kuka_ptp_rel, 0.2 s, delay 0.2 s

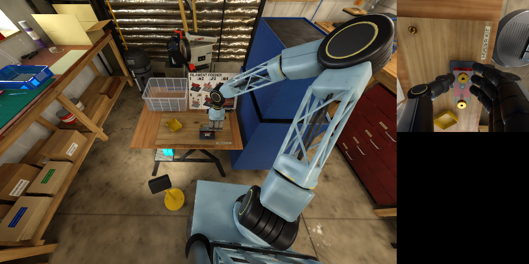R joints 27 44 56 119 -53 46 -123, 596 158 133, 0 0 -100, -100 -8 0, 36, tips 0 -30 176, 30 28 178, 0 29 178, -30 28 178. Torso joints 479. Camera 12 210 870, 57 6 -82, 11 -99 0

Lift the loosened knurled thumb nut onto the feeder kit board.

PTP_REL {A1 -3.42, A2 -2.46, A3 -4.74, A4 0.02, A5 4.56, A6 -2.47, A7 17.32}
GRIP(36.5)
